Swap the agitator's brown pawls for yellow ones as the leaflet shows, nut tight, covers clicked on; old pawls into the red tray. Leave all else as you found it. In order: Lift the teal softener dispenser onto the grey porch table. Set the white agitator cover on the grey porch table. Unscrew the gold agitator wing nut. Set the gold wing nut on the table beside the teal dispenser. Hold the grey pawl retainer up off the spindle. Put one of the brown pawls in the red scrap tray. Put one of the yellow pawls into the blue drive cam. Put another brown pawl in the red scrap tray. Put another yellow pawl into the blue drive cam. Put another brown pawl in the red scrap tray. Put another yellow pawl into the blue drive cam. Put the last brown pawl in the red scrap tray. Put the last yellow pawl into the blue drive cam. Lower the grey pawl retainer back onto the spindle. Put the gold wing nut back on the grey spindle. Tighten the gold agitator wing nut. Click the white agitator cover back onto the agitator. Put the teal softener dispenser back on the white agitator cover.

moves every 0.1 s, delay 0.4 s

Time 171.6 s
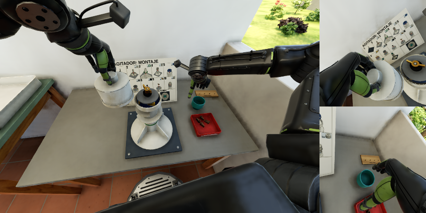C550 R550605366500600500562500578096t515490624i521601626m504604625r488604622l472603603e597533311 L460550326499600501515501401035t515478624i521428626m504428626r488434622l472432609e393515268

R508520504501498500500 L539510501501502499500
R502510501 L525521500501501499500
L510525499
L502525499
L500525499e499509504
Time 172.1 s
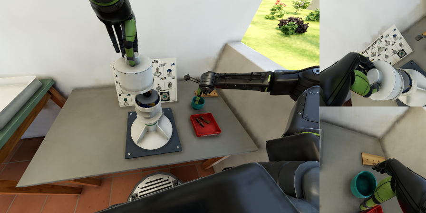C550 R563625373500600500552500585096t515490624i521601626m504604625r488604622l472603603e605547306 L481539328498600501510501400035t515478624i521428626m504428626r488434622l472432609e411505275

R500499499 L500522499e499507503
L499518499
L499510499
hold
hold
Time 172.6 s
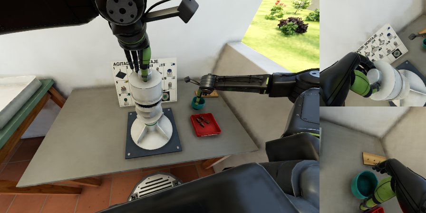C550 R564626373501600500552499586096t515490624i521601626m504604625r488604622l472603603e606548306 L487552328499600501509501400035t515478624i521428626m504428626r488434622l472432609e415508280

hold
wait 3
R498498499
hold
hold
hold
